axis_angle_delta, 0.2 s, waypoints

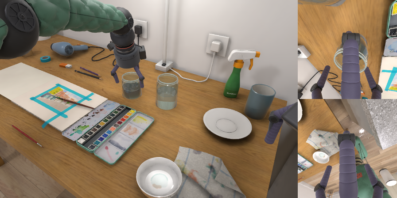R 551 -155 218, 0 0 -100, 0 -100 0, 102. L 790 370 68, 27 7 -96, -93 -24 -28, 102. Camera 246 -65 474, 68 45 -58, 55 -83 0

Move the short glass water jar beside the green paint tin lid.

right position: 0.0 0.0 0.0; rotation: 0.31 -0.77 0.55 0.1; gripper: 10.2
left position: 0.0 0.0 -2.3; rotation: 0.41 -0.91 0.06 0.2
